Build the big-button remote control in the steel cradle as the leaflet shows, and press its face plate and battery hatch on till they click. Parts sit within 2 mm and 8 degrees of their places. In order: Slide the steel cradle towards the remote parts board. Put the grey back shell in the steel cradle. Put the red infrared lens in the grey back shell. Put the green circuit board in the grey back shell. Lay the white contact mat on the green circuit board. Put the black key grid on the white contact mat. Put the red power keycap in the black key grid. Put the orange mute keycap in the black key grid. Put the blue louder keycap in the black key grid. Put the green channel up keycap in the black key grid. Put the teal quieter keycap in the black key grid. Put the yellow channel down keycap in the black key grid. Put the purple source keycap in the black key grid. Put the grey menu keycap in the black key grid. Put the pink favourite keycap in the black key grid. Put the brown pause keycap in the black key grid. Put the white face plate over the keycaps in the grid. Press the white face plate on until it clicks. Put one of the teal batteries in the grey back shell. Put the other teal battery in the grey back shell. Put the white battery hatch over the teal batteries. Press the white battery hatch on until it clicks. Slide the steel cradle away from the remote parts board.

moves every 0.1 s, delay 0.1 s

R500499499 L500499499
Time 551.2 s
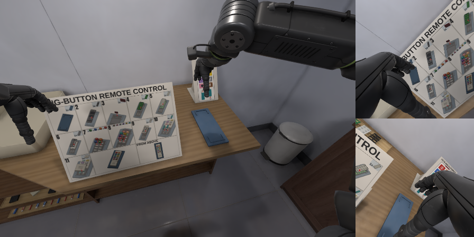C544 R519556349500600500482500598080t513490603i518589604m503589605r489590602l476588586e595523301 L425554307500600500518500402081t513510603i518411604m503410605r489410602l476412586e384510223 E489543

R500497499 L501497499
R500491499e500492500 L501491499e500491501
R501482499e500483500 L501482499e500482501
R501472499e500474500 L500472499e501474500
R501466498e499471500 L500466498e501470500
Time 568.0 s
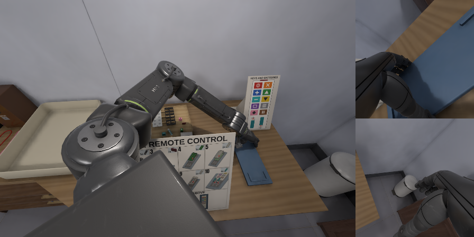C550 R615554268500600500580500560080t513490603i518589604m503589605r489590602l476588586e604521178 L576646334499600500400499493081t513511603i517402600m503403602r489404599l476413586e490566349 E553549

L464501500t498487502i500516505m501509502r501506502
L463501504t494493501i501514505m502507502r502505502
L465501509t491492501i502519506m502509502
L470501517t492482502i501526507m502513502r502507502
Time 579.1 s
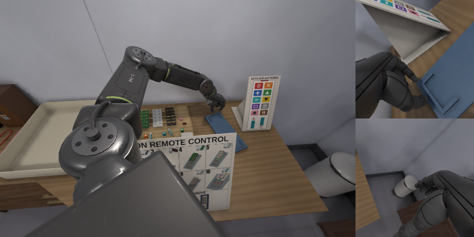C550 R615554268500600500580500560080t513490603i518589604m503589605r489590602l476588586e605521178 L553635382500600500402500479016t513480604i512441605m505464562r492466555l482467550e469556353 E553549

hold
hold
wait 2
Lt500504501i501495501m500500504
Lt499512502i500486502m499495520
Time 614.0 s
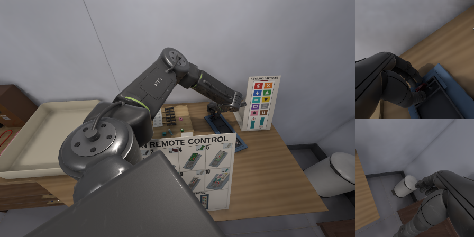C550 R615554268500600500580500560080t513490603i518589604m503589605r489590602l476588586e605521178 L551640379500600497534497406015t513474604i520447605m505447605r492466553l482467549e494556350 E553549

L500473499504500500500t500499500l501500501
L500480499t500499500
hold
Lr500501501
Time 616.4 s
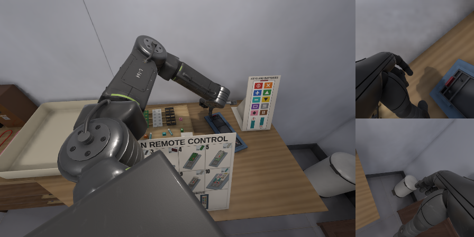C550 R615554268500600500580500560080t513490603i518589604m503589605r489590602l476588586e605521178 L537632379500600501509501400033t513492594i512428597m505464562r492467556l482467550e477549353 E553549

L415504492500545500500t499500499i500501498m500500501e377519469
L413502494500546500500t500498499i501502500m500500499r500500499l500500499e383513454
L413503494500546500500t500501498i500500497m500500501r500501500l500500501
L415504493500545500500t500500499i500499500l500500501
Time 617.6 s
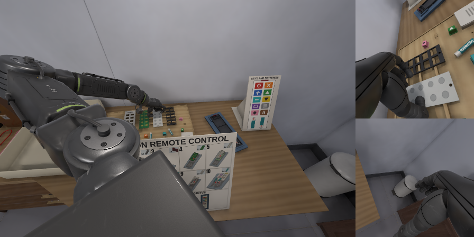C550 R615554268500600500580500560080t513490603i518589604m503589605r489590602l476588586e606521179 L472636375498600500410498456026t513487591i513434591m505464561r492466554l482467549e411548323 E553549

L452506495500528498500
L464508496500522498500
L479507497
L490505498500507500500
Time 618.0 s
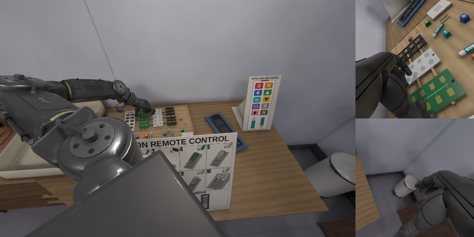C550 R615553268500600500580500560080t513490603i518589604m503589605r489590602l476588586e606521179 L458638374500600500402500483031t513491591i513430592m505464562r492466555l482467550e407555316 E553549

hold
hold
hold
hold
L498504499500499500500
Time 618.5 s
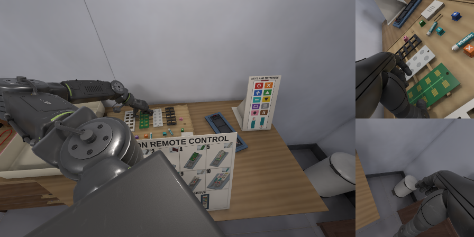C550 R615554268500600500580500560080t513490603i518589604m503589605r489590602l476588586e606521179 L456639374500600500401500487031t513491591i513430592m505464562r492466555l482467550e407557316 E553549

L497508499
L497512498
L498513499
L499512499
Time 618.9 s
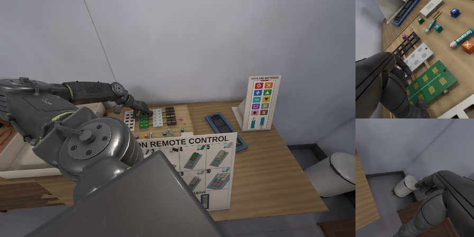C550 R615554268500600500580500560080t513490603i518589604m503589605r489590602l476588586e606521179 L455642374500600500401500486031t513491591i513430592m505464562r492466555l482467550e407557317 E553549

L500511499
hold
Lt500498500i500503500
Lt501496500i501505500
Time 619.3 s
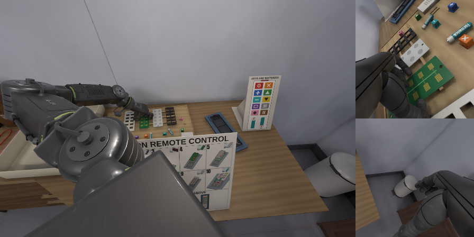C550 R615554268500600500580500560080t513490603i518589604m503589605r489590602l476588586e606521179 L455645374500600500401500486031t513491591i513430592m505464562r492466555l482467550e408559318 E553549

L500500498
Lt500499500i500502500
Lt499497499i500504499
Lt500495499i501506499m500500498r500500498l501500498
Lm500500497
Lr500500497
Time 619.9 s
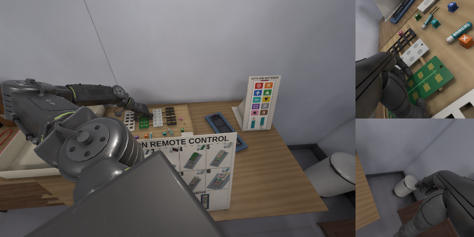C550 R615554268500600500580500560080t513490603i518589604m503589605r489590602l476588586e606521179 L456645374500600500401500486028t513489591i513433592m505463561r492466554l482467549e408559318 E553549

Lt500495499i501507498m500500497l500500498
Lt500494499i501508498r500500498
L499497499
L500492499t500493499i501509498m500500497r500500498l501499498
L501484499
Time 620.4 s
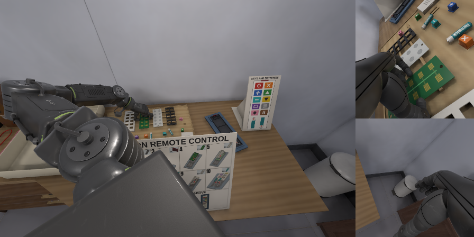C550 R615554268500600500580500560080t513490603i518589604m503589605r489590602l476588586e606521179 L456645374500600500401500486028t513489591i513433592m505463558r492466552l482467547e408559318 E553549

L506478499500499500500
L516478497m500500498r500500498l500500498
L528482495500498500500
L538488494500498500500
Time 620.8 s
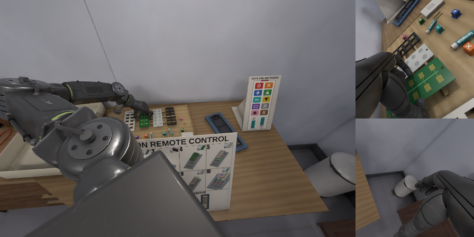C550 R615553268500600500580500560080t513490603i518589604m503589605r489590602l476588586e606521179 L457640374500600500401500485028t513489591i513433592m505463555r492466550l483466545e407557317 E553549

L544493494499497499500m500499499r500499499l500499499
L547496493499497499500
L547497493499497499500
L547498492499497499500
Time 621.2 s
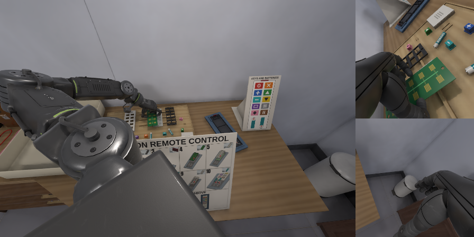C550 R615554268500600500580500560080t513490603i518589604m503589605r489590602l476588586e606521179 L469637372500600499402500482029t513489592i513433592m505463553r492466548l482466543e409554320 E553549

L547498493499497499500r499499499l500499500
L545498493499497499500
L543498494
L541498493499498500500
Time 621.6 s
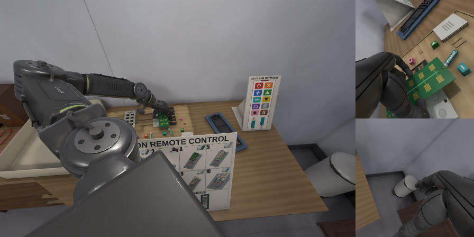C550 R615554268500600500580500560080t513490603i518589604m503589605r489590602l476588586e606521179 L484637371500600498402500479029t513489592i513433592m505462553r491465547l482465543e415552327 E553549

L539498494499498500500
L539498494500497499500
L538498494500497499500
L537498494500497499500
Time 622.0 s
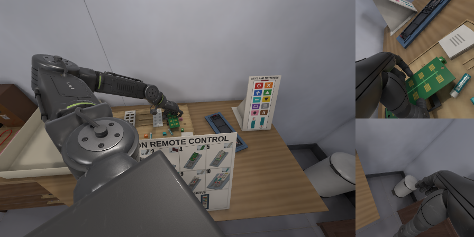C550 R615554268500600500580500560080t513490603i518589604m503589605r489590602l476588586e606521179 L496636369500600497403499477029t513489592i513433592m505462553r491464547l482464543e421552333 E553549

L537498494
L538498494499498500500
L539498494499497500500
L540498494
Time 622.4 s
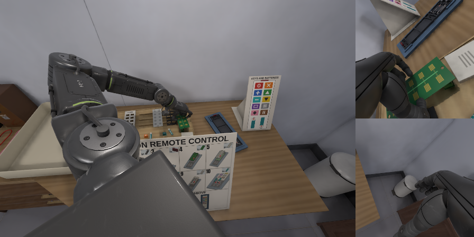C550 R615553268500600500580500560080t513490603i518589604m503589605r489590602l476588586e606521179 L508636367501600496403500474029t513489592i513433592m505462553r491464547l482464543e427553338 E553549

L542498494500497499500
L544498494500497499500
L545498494500497499500
L546498493499497499500
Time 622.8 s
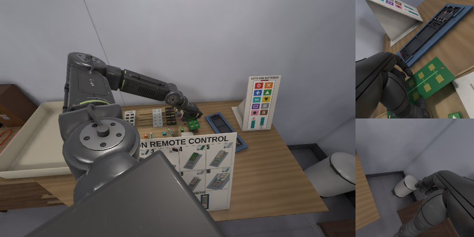C550 R615554268500600500580500560080t513490603i518589604m503589605r489590602l476588586e606521179 L520636366501600495404500471029t513489592i513433592m505462553r491464547l482464543e435556344 E553549

L547497493499497499500e539506516
L547497493499497499500
L546498494500497500500
L546498494500497500500
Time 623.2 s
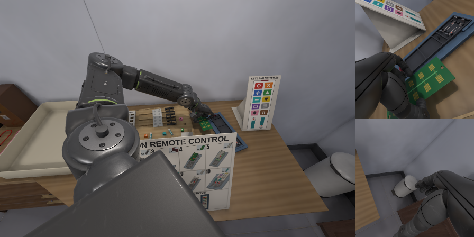C550 R615554268500600500580500560080t513490603i518589604m503589605r489590602l476588586e605521178 L535636364502600494405500468029t513489592i513433592m505462553r491464547l482464543e446558348 E553549

L546498493500497499500
L546500493500497499500
L544503493500497499500
L535509495500497499500
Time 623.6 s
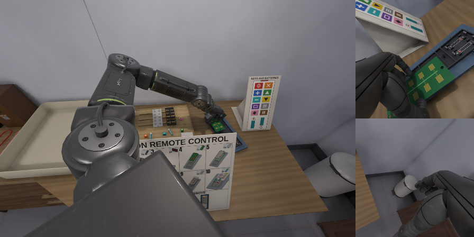C550 R615554268500600500580500560080t513490603i518589604m503589605r489590602l476588586e605521178 L551636362502600493406500465029t513489592i513433592m505462553r491464547l482464543e461561352 E553549

L523514496
L512513498
hold
hold
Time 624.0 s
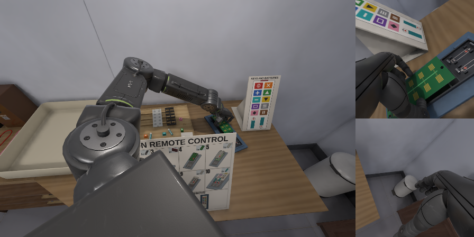C550 R615554268500600500580500560080t513490603i518589604m503589605r489590602l476588586e605521178 L558639361503600493407500463029t513489592i513433592m505462553r491464547l482464543e467564352 E553549

hold
hold
hold
L499500500501500501500
L499500500502500501500
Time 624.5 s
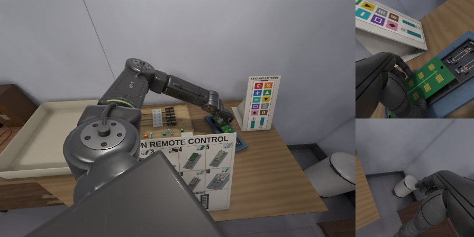C550 R615554268500600500580500560080t513490603i518589604m503589605r489590602l476588586e605521178 L559640361503600493407500463029t513489592i513433592m505462553r491464547l482464543e468564352 E553549

L499501500503500502500
L500502500503500501500
L500503499
L500504499
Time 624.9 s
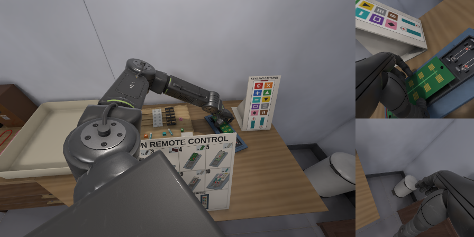C550 R615554268500600500580500560080t513490603i518589604m503589605r489590602l476588586e605521178 L558641361502600496407500463029t513489592i513433592m505462553r491464547l482464543e468564352 E553549

L500505499
L499506499
L499506499
hold
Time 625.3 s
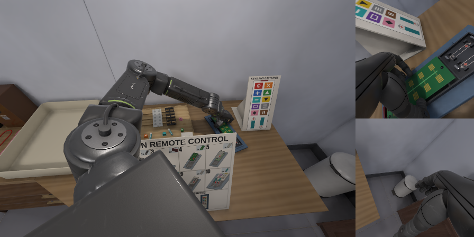C550 R615554268500600500580500560080t513490603i518589604m503589605r489590602l476588586e605521178 L559643361501600496407500463029t513489592i513433592m505462553r491464547l482464543e469565352 E553549

hold
hold
hold
Lt500494498i500506499
L500500499t500498500i500502500
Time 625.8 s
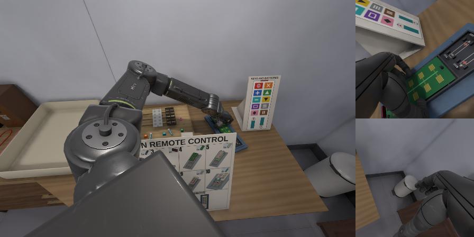C550 R615554268500600500580500560080t513490603i518589604m503589605r489590602l476588586e605521178 L558644361501600496407500463029t513489592i513433592m505462553r491464547l482464543e469566352 E553549

Lt500501500i500499500
Lt499502500
Lt499503500i500498499
Li500497500m500501503r500501502l500501501
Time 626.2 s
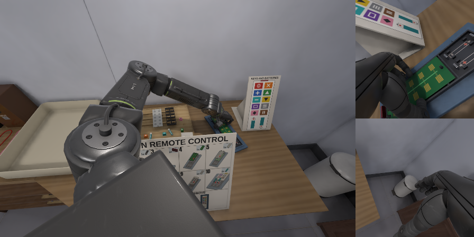C550 R615554268500600500580500560080t513490603i518589604m503589605r489590602l476588586e605521178 L559644361501600496407500463030t513490591i513432592m505462553r491464547l482464543e469566352 E553549

Lt500501500m500500505r500501503l500502504
L499495499m500500505l500501503
L499489499501500500500m500500505r500501505l501501504
L499479499502500501500m500501504l501501503
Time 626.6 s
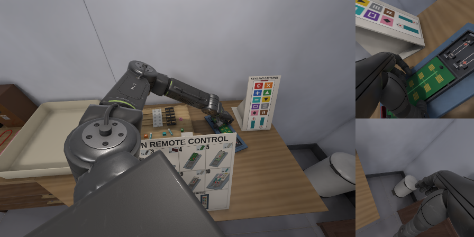C550 R615554268500600500580500560080t513490603i518589604m503589605r489590602l476588586e605521178 L559643361502600496407500463033t512491591i513430592m505463558r491466550l482466546e469566352 E553549

L500472499503500501500m500501504r500500504l501501503e496487502
L500469499503500502500m500500502r500500502e496486502
L500472499r500500502l500500501e498486502
L499480499502500501500l500500501
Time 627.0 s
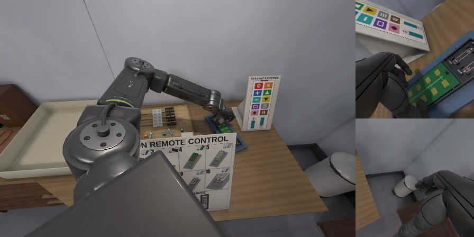C550 R615554268500600500580500560080t513490603i518589604m503589605r489590602l476588586e605521178 L559637361501600499407500463032t512491591i513430592m505464562r491466554l482467549e467563352 E553549

hold
L499495499
hold
hold
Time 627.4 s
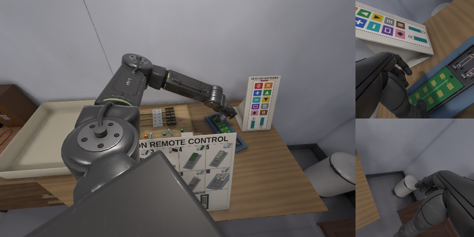C550 R615554268500600500580500560080t513490603i518589604m503589605r489590602l476588586e605521178 L558632361500600500407500463032t512491591i513430592m505463562r491466556l482467550e466561352 E553549

hold
L491499500500501500500i499501500
L480498502
L463499505500503500500
L448501508500504500500
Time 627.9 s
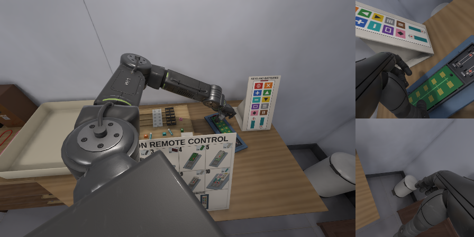C550 R615554268500600500580500560080t513490603i518589604m503589605r489590602l476588586e605521178 L556632362500600500407500464032t512491591i513430592m505463562r491466556l482467550e464560352 E553549

L436503510500505500500
L429504511500505500500
L427504511500506500500
L426505511500506500500
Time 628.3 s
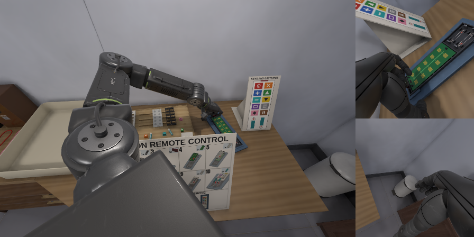C550 R615554268500600500580500560080t513490603i518589604m503589605r489590602l476588586e605521178 L539632365500600501405500468032t513491591i513430592m505463562r491466556l482467550e449558349 E553549

L425505511499506500500
L425504511499506500500
L426503511499506500500
L426504512500506500500
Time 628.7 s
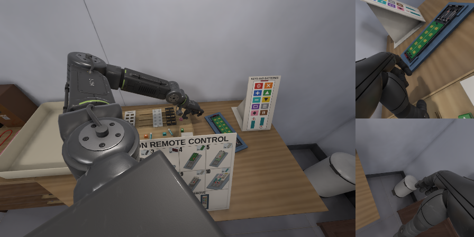C550 R615554268500600500580500560080t513490603i518589604m503589605r489590602l476588586e606521178 L517634369500600500403500474032t513491591i513430592m505463562r491466556l482467550e432555342 E553549

Re500500502 L426504512500506500500e464494471
L426504512500506500500e468498471
L429503511500506500500e470502470
L433504509500506500500
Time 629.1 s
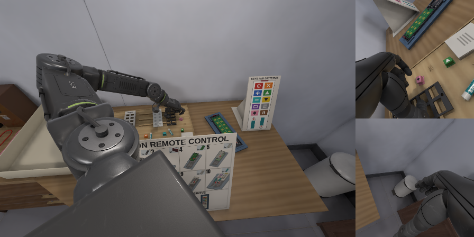C550 R615554268500600500580500560080t513490603i518589604m503589605r489590602l476588586e606521179 L491636373500600500402500481032t513491591i513430592m505463562r491466556l482467550e418552331 E553549

L447507507
L462510505500503500500
L478508502
L489505501
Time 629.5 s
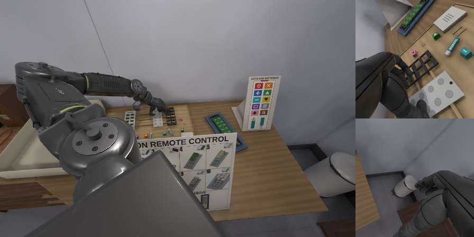C550 R615554268500600500580500560080t513490603i518589604m503589605r489590602l476588586e606521179 L476638376500600500401500485032t513491591i513430592m505463562r491466556l482467550e414553326 E553549

hold
hold
hold
hold
L500506499
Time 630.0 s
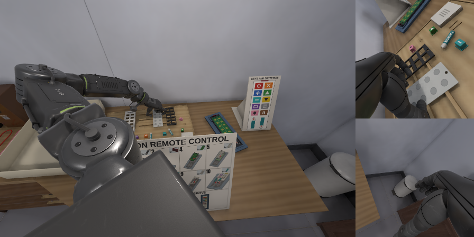C550 R615554268500600500580500560080t513490603i518589604m503589605r489590602l476588586e606521179 L473639376500600500401500485032t513491591i513430592m505463562r491466556l482467550e414554326 E553549

L501513499
L501518499
L500517499
L500511499
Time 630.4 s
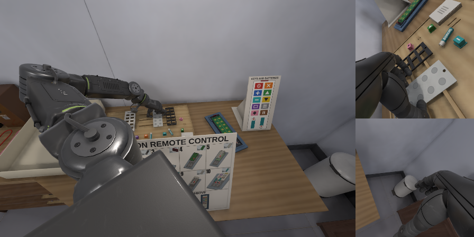C550 R615554268500600500580500560080t513490603i518589604m503589605r489590602l476588586e606521179 L473642376500600500401500485032t513491591i513430592m505463562r491466556l482467550e415555327 E553549

Lt500498499i500502500
L500502499t501495499i501504500
hold
Li500501500
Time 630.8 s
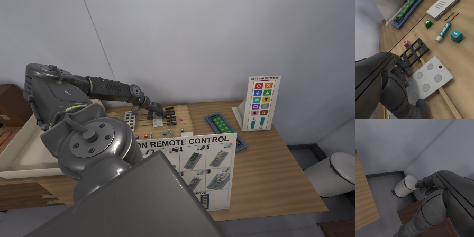C550 R615554268500600500580500560080t513490603i518589604m503589605r489590602l476588586e606521179 L473645376500600500401500485029t513490591i513432592m505463562r491466556l482467550e416555328 E553549

L500500499500501500500i500503499r500500499
Lt500495499i500505498m500500498r500500498l500500498
Lm500500497r500500497
Li501505499
Lm500500497r500500498l501500498
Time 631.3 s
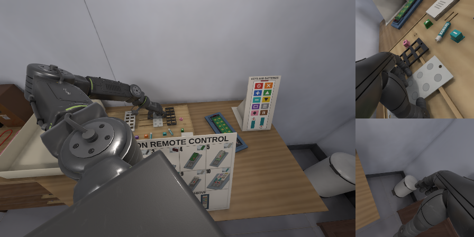C550 R615554268500600500580500560080t513490603i518589604m503589605r489590602l476588586e606521179 L473645376500600500401500486028t513488591i513432591m505463559r491466553l482467548e416556329 E553549

Li501507499r500500498
L500496498
L500491498t500494499i501508499m500500497r500500498l500500498
L502484498
L505479498500499500500t499493498r500500498l500500498
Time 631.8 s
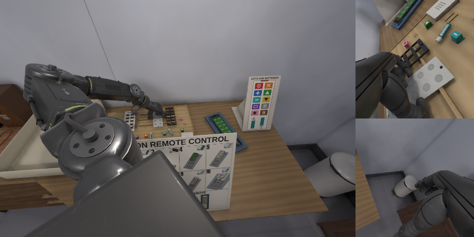C550 R615554268500600500580500560080t513490603i518589604m503589605r489590602l476588586e606521179 L473644376500600500401500486028t514488591i513432592m505463556r492466551l482467546e416555328 E553549

L515479496i501508498m500500498r500499498l500499498
L526482495500498500500
L536487493499497500500
L541492492499496500500m500499499r500499499l500499499
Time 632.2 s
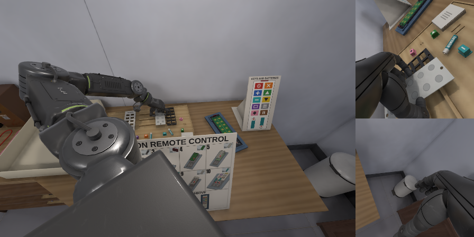C550 R615554268500600500580500560080t513490603i518589604m503589605r489590602l476588586e606521179 L478638376500600500401500485028t513488591i513432592m505463554r492466549l482466544e415553327 E553549

L542496492499496499500
L542497491499497499500
L540498491499497499500
L538498492499497499500r500499499
